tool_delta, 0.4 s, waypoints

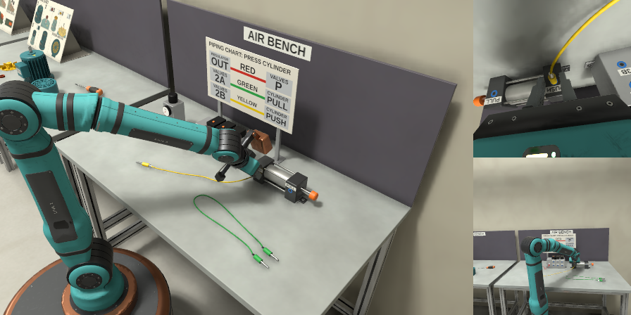R 65 839 1056, 40 81 43, -73 0 68, 29. Camera 893, 0 59 81, 100 -1 0

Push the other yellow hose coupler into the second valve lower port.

R507528456488498484500
